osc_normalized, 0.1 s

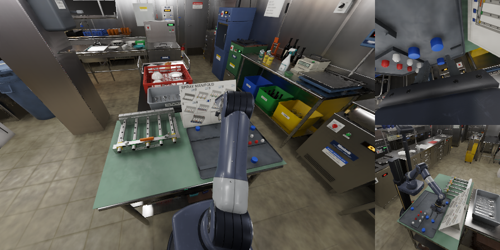R 571 -346 68, -13 -62 -77, 98 -21 0, 42. Base. Camera 22 135 656, 70 -16 -69, -22 -98 0

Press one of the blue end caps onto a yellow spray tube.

[0.002, -0.001, -0.016, 0.000, 0.000, 0.000, 0.24, 0.000, 0.000, 0.000]
